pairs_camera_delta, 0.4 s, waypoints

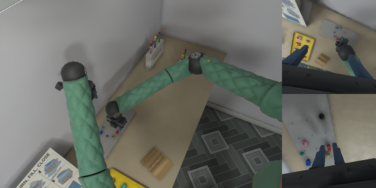R -138 204 1181, 3 60 80, 89 36 -30, 21. L -231 55 845, 2 60 80, 33 -76 56, 110. Base. Camera 1123, -2 -60 -80

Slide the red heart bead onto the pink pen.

R: position x=-11 y=+21 z=+7 rotation rx=+0.1 ry=-0.2 rz=+0.1 | L: position x=+1 y=+0 z=+0 rotation rx=+0.1 ry=+0.0 rz=+0.0 | base forward=+0 left=+0 turn_left=+0.0
